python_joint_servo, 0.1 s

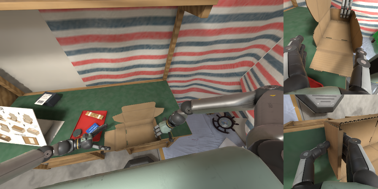R joints 73 60 -117 123 -39 -15 48, 330 -170 780, -1 38 -92, -2 92 38, 2, tips 0 -9 142, 23 11 148, 0 11 148, -23 11 147. L joints 22 72 -77 102 -7 39 118, 358 189 812, 18 -93 -32, -98 -18 -4, 126, tips 0 76 145, 23 -74 146, 0 -74 146, -23 -74 147. Torso joints 765. Base. Head -10 50. Camera 129 -12 1487, 63 -11 -77, -17 -99 0
right.servo_j([1.267, 1.049, -2.035, 2.151, -0.673, -0.263, 0.838])
right.gripper.move(0.002)
right.move_thumb(0.000, -0.009, 0.142)
right.move_index(0.023, 0.011, 0.148)
right.move_middle(0.000, 0.011, 0.148)
right.move_ring(-0.023, 0.011, 0.147)
left.servo_j([0.386, 1.254, -1.344, 1.779, -0.123, 0.672, 2.055])
left.gripper.move(0.126)
left.move_thumb(0.000, 0.076, 0.145)
left.move_index(0.023, -0.074, 0.146)
left.move_middle(0.000, -0.074, 0.146)
left.move_ring(-0.023, -0.074, 0.147)
torso.move(0.765)
base.move(0.000, 0.000, 0.000)
head.move(-0.173, 0.873)

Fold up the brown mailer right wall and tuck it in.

right.servo_j([1.283, 1.024, -2.030, 2.110, -0.701, -0.210, 0.784])
right.gripper.move(0.000)
right.move_thumb(0.000, 0.018, 0.125)
right.move_index(0.023, -0.006, 0.141)
right.move_middle(0.000, -0.007, 0.141)
right.move_ring(-0.023, -0.005, 0.141)
left.servo_j([0.332, 1.274, -1.354, 1.802, -0.087, 0.682, 2.045])
left.move_index(0.023, -0.073, 0.146)
